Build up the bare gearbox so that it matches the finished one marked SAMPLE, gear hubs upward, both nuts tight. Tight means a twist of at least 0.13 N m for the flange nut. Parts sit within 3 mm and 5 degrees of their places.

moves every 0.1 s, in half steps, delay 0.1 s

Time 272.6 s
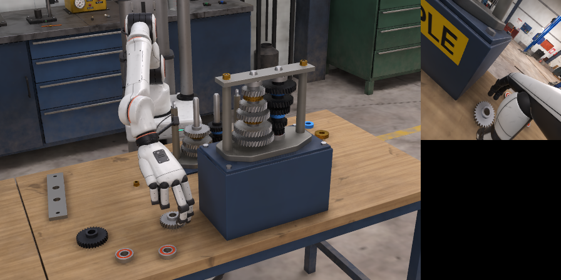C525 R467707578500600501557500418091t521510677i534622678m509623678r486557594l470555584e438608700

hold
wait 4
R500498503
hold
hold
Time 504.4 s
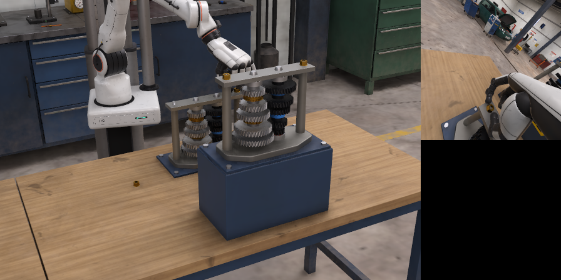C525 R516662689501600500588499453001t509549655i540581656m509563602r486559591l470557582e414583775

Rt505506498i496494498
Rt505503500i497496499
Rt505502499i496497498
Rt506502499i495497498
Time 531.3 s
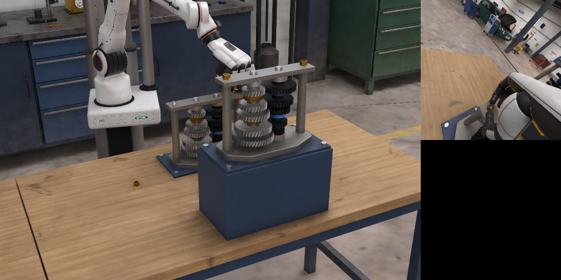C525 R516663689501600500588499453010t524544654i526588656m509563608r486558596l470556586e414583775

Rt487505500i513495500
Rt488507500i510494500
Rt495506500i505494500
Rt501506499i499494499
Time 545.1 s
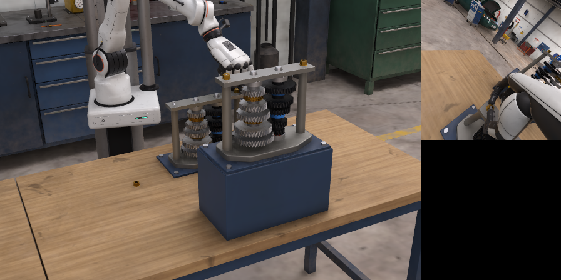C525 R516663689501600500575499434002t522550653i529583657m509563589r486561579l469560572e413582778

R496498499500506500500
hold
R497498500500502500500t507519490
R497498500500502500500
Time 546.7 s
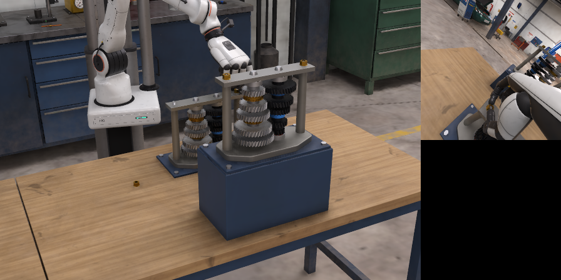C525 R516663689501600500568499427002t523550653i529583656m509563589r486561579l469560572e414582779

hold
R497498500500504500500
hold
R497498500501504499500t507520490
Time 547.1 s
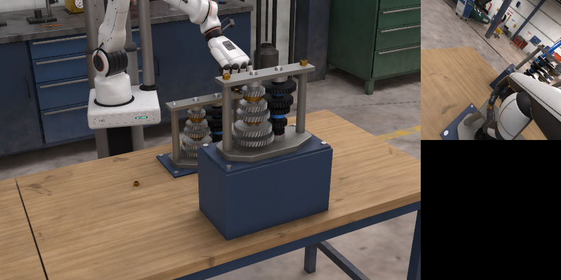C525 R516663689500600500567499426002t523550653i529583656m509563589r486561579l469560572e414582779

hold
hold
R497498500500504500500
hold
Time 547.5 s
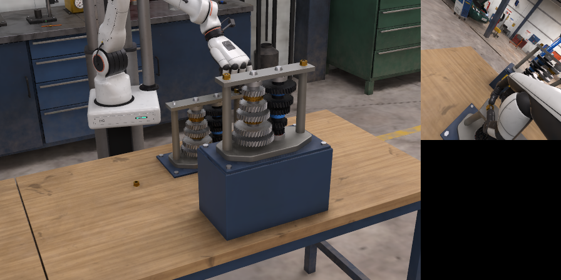C525 R516663689501600500566500425002t523550653i529583656m509563589r486561579l469560572e414582779

R497498500499504499500
hold
R497498500500502500500
hold
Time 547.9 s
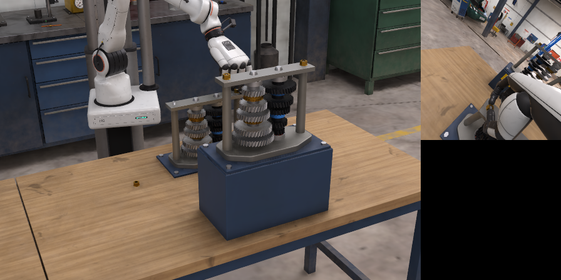C525 R516663689501600499564499423002t523550653i529583656m509563589r486561579l469560572e414582780

hold
Rt506515493i500483491
Rt502505498i499494498
Rt500499500i501500500
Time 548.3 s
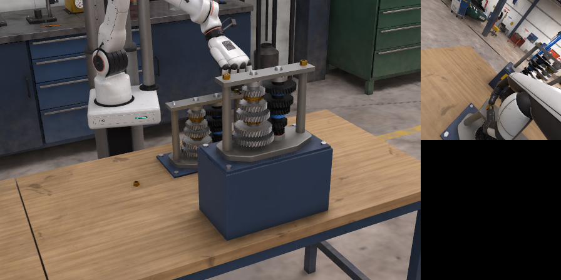C525 R516663689501600500564499423002t523550653i527583656m509563589r486561579l469560572e414582780

Ri502502500
Rt499498500i501502500
Rt500498500i501502500
Rt500494501i500506500m500499502r500499502l500499502
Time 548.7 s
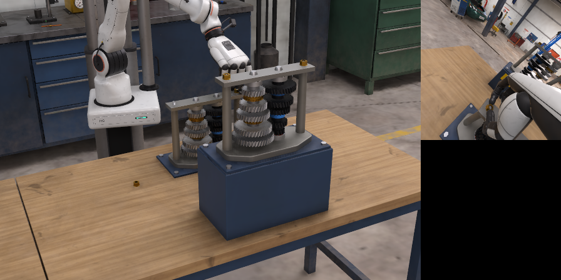C525 R515662689501600500564499423006t523547654i528585657m509563589r486561579l469560572e414582779

Rt500489501i498512500m500499508
Rt500492501i496509500m500499508r500497508l501497507
Rt501496500m500500509r500498506l501498504
Rm500500508l501498507
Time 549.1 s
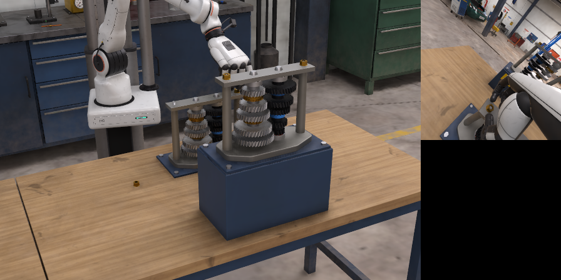C525 R516663689501600500564499423020t523538655i526596657m509562596r486559583l469558575e414582780

Rm500500506r500500503l501499506
Ri499500500
Rm500500502r500500503
Rm500500501r500500503l500500501
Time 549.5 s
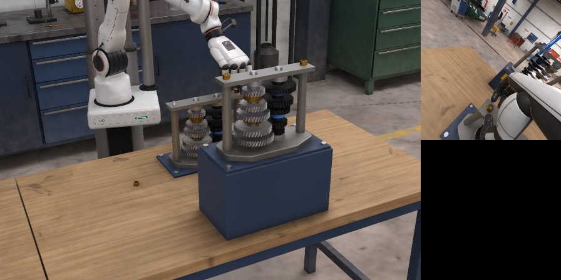C525 R516663689501600500564499423021t524537655i524596657m509562604r486558589l470556583e414582780

Rr500500503l500500501
Rr500500503
hold
hold
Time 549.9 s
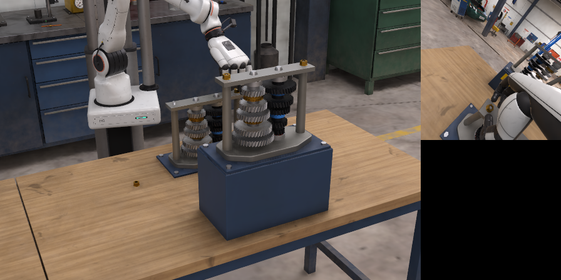C525 R516663689501600500564499423021t524537655i524596657m509562605r486558594l470556584e414582780

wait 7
R499498501500486500500
R499498501500474500500
R497498500500468500500
R497498500500468500500
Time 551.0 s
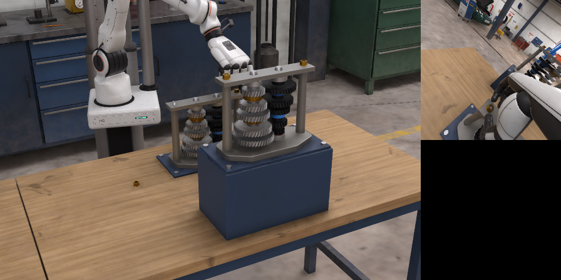C525 R516663689500600500571499430021t524537655i524596657m509562605r486558594l470556584e414582779

R497498500501468499500
R497498500501468499500
R500498500500468497500
R500498500500468497500
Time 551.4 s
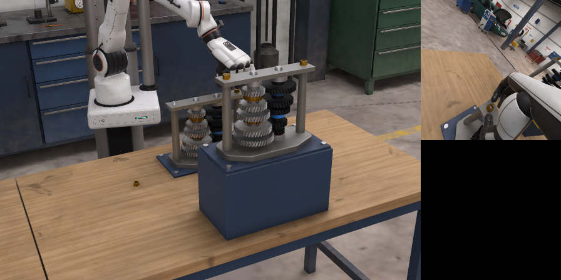C525 R516663689500600499586500449021t524537655i524596657m509562605r486558594l470556584e414583776

R499498501501468499500
R497498500501468499500
R497498500503468500500
R499498501503470500500
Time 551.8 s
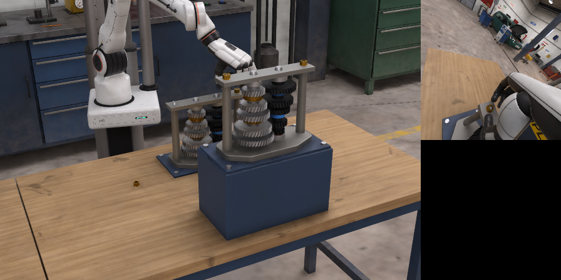C525 R516663689501600499596499472021t524537655i524596657m509562605r486558594l470556584e415585772

R499498501501482499500
hold
hold
hold
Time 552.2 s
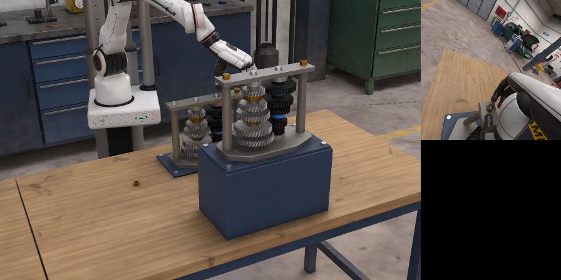C525 R517663689501600500599499486021t524537655i524596657m509562605r486558594l470556584e417586768

Rt500503500i500497500
Rt501505500i501495500
Rt500504500i501495500
Rt500503500i501495500
Ri501495500
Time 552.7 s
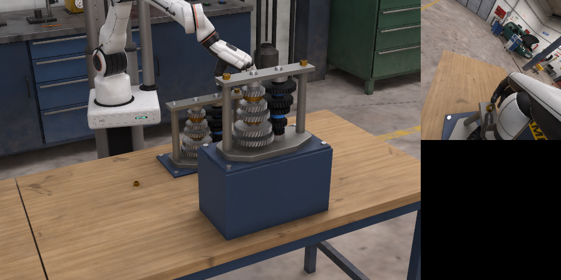C525 R517663689501600500599499486015t525541655i525592657m509562605r486558594l470556584e417586768

Rt500502500i500495500
Rt500502500i500495500
Rt500503500i500495500
Rt500504500i501494500
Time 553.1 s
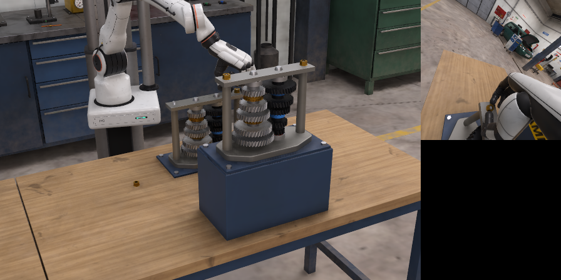C525 R517663689501600500599499486009t524544655i525586657m509562605r486558594l470556584e417586768

Rt500504500i501494500
Rt500504500i500500499
Rt500500499
Rt501507496i502491495m500500498r500500498l500500499
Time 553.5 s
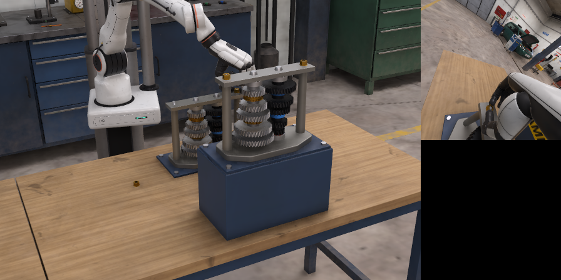C525 R517662689501600500599499486003t524548655i526583658m509562605r486558594l470556584e417586768

Rt502514493i503482491m500499495r500500496l501500496
Rt502520490i504477487r500500496
R496496502m500500495r500500496l501501496
Ri505477487m500500495r500500496l501501496
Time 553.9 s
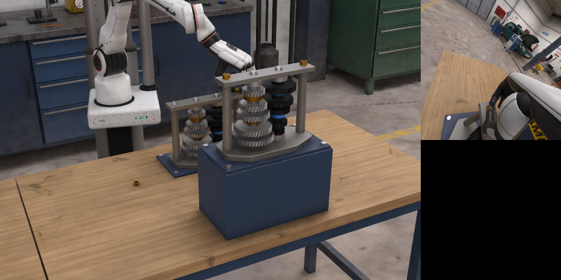C525 R517663689501600500599499486002t524549654i526583657m509561601r486558590l470556581e417586768

Rm500500496r500501496
Rm500500496r500501496l500501497
R497498500t503520490m500500496r500501496l500501497
Rm500500496r499501496l500501497
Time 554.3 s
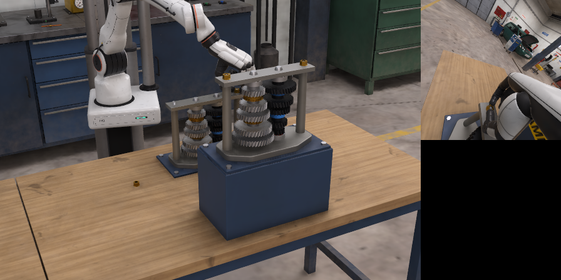C525 R517663689502600500599498486001t524549654i525582657m509561595r486558585l470557577e417586768

Rm500501496r499501496l500501497
hold
Rm500502498r500502498l500501498
hold
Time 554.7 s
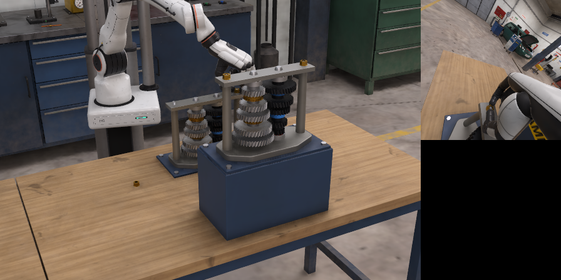C525 R517663689502600500599498486002t524549654i525582657m509563590r486559580l469559573e417586768

hold
hold
hold
hold
hold
hold
R497498503
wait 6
R497498500500500500500
hold
hold
R497498503500502500500
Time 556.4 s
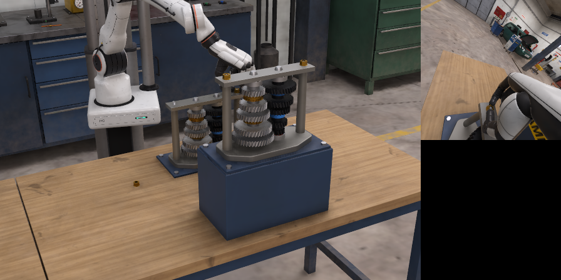C525 R517662689502600500599498485003t524549654i525582657m509564589r486560580l469559572e417586768

R497498503500504500500
R496498502499506501500
R496498502499508501500
R497498500500508500500
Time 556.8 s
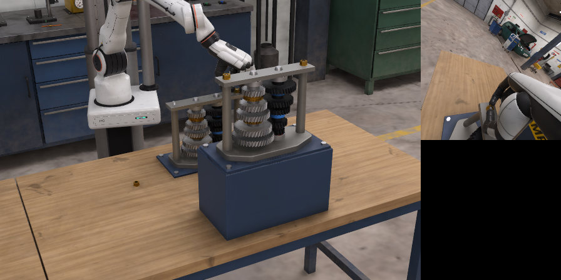C525 R517663689502600500598498482002t524549654i525582657m509564589r486560580l469559572e416586769

R497498500500508500500
R496498502500508500500
R496498502499506501500
R497498500499506501500t504518492i504480488r499501499
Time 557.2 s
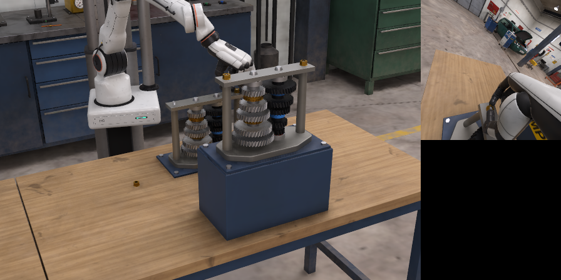C525 R517663689503600500597497476002t523549654i525582657m509564589r486560580l469559572e416585770

R497498500500508500500t505520490i505478486
R497498503500508500500t504516492i503481489m500501499
R497498503500508503500
R496498502500508503500t504517492
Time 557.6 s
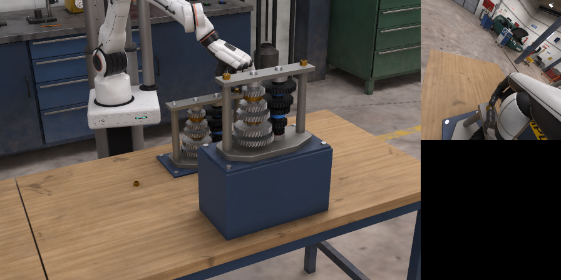C525 R517663689503600500596497471002t523549654i525582657m509564589r485561579l469559572e415584772

R496498502500508500500t504513494i503484491r500501499l500501500
R496498502500508500500i503485492
R497498503500508500500t505515493i504483490
R497498503500508500500t505517492i504481489l501499500
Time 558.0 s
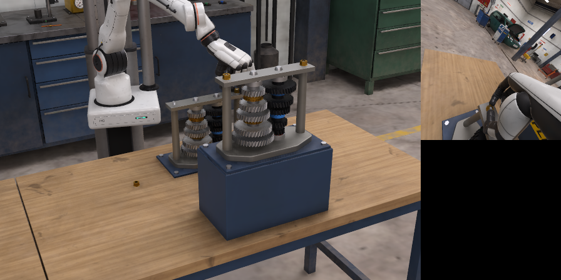C525 R517662689502600500594498466003t522549654i525582657m509565588r486562579l468560572e415584773

R497498503500508500500t505519491i503479487
R498498506500506500500t504520490i501478486r500500501
R499498504500506500500
R497498503500508500500
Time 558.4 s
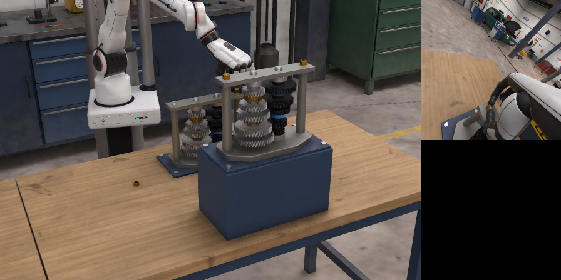C525 R517662689502600500592498460003t522549654i527582658m509565588r486562579l469559571e414583774

R497498503500508500500
R497498503499508501500
R497498503499508501500
R497498503500508500500
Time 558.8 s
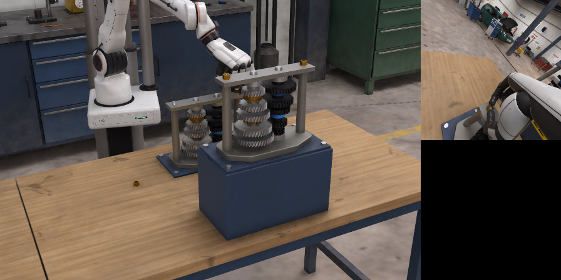C525 R517662689502600500589498455003t522549654i526582657m509565588r486562580l469559572e414583775

hold
R497498503500504500500
hold
R497498503500504500500
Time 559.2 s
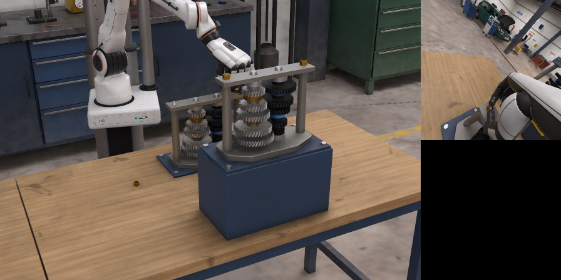C525 R516662689502600500588498452003t522549654i526582657m509565588r486562580l469559572e414583775

Rt508520490
R497498503500504500500
hold
hold
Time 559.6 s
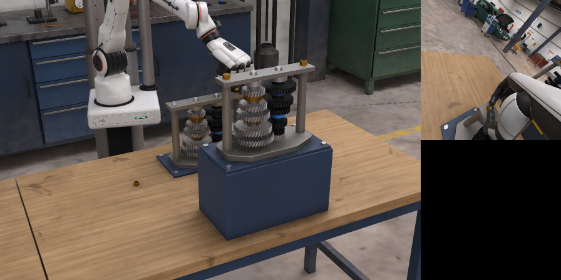C525 R516662689502600500587498450003t522549654i526582657m509565588r486562580l469559572e414583776

R497498503500504500500
hold
hold
Rt506516493i503483491
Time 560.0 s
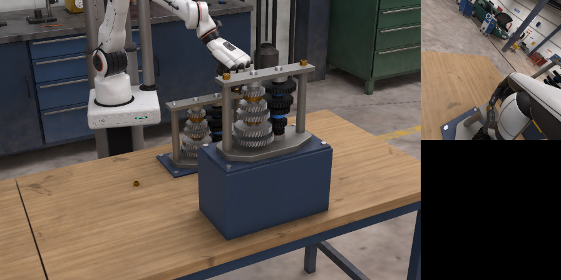C525 R516662689502600500586498449003t522549654i527582658m509565588r486562580l469559572e414583776

Rt502505498i501494497
Rt500499500i499500500
Rt499498500i499501500
Rt500498500i499502500
R497498500t500498500i500502500
Rt501494500i499507499m500499503r500499502l500499502
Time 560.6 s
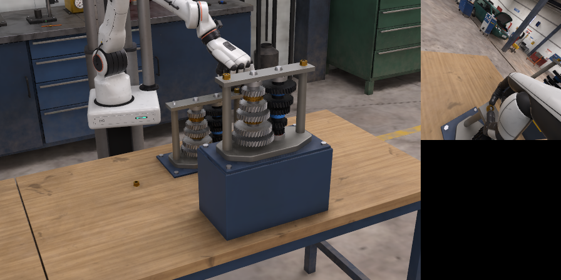C525 R516662689502600500586498449006t521547654i526583658m509565588r486562580l469559572e414583776

Rt501489502i498514499m500498509r500500505l501496504
Rt501491501m500497510r500499506l500499506
Rt501496500i499505500m500498510r500499504l501499504
Rt501500499m500500508r500496506l501499507
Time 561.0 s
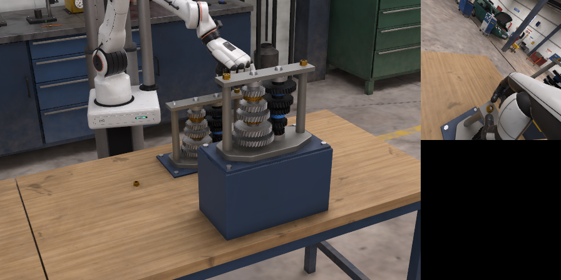C525 R516663689502600500586498449021t522537655i524596657m509562597r486561584l469556576e414583776

Rr500497505
Rr500498505l501500505
Rm500500501r500500503
Rr500500503
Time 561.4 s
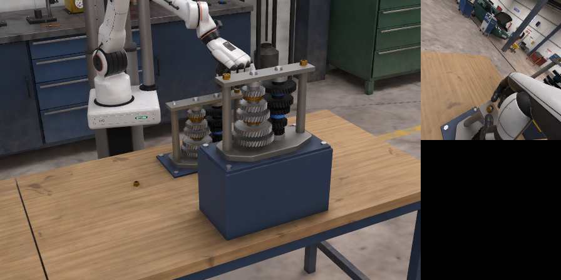C525 R516663689502600500586498448021t523537654i524596657m509562604r486557591l470555583e414583776

Rl500500501
hold
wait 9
R499498501499486501500
R499498501499472501500
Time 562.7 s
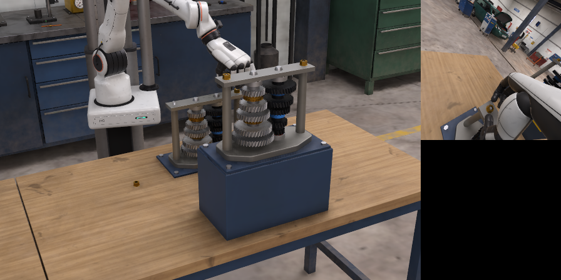C525 R516662689502600500586498450021t523537654i524596657m509562605r486557594l470556585e414583776

R499498501500468500500
R499498501501468499500
R497496500501468499500
R499498501501468499500
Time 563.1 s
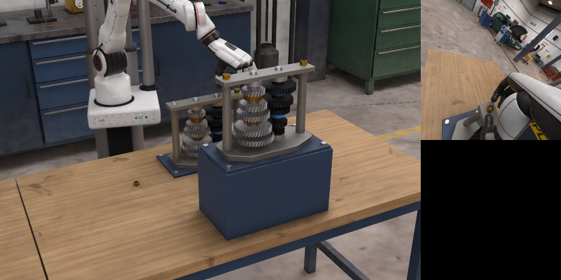C525 R517662689502600499596498472021t523537654i524596657m509562605r486557594l470556585e415584772

R499498501501468499500
R499500501500468500500
R499498501500468500500
R497498500500468500500
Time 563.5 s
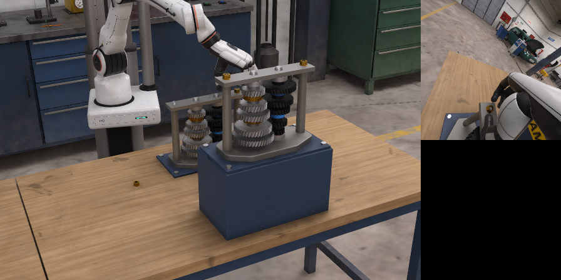C525 R517662689502600499600498497021t523537654i524596657m509562605r486557594l470556585e418587767

R497498500501468499500
R499498501503470500500
R499500501501484501500
hold
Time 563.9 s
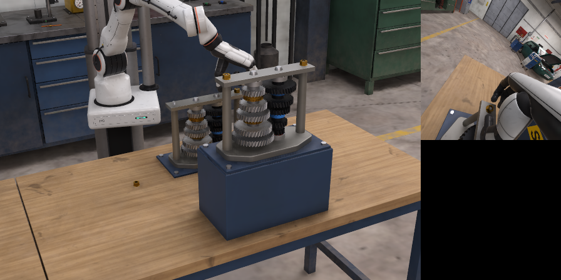C525 R517662689502600500598498520021t523537654i524596657m509562605r486557594l470556585e421592761

hold
hold
Rt501503500i501497499
Rt501505500i501495499
R497496500500498500500i501495500
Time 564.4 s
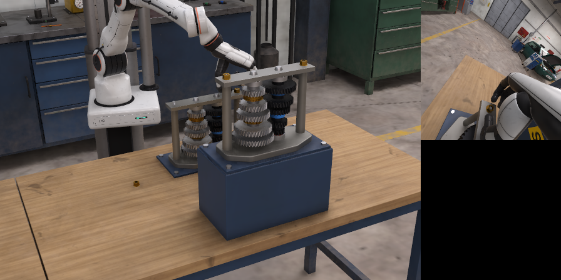C525 R517663689502600500598498520018t524539654i524595656m509562605r486557594l470556585e422592760

Ri500496500
Ri500496500
Rt500502500i500495500
Rt500503500i500495500
